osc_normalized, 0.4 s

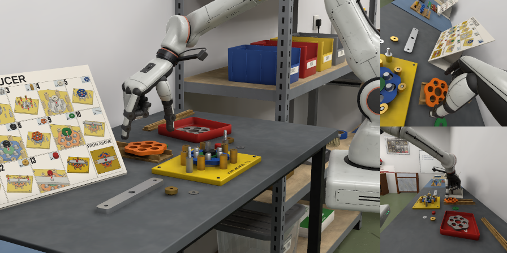R 672 83 81, -1 0 -100, 65 76 0, 85, tips 21 -6 177, 21 139 178, 9 61 105, -14 57 93, -30 55 85. Base. Camera 159 1693 501, 23 -94 -24, -97 -24 0

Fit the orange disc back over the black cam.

[-0.008, 0.006, -0.223, 0.000, 0.000, 0.000, -0.25, 0.000, 0.000, 0.000, 0.000, 0.000, 0.000, 0.000, 0.000, 0.000, 0.000, 0.000, 0.000, 0.000, 0.000, 0.000, 0.000, 0.000, 0.000]
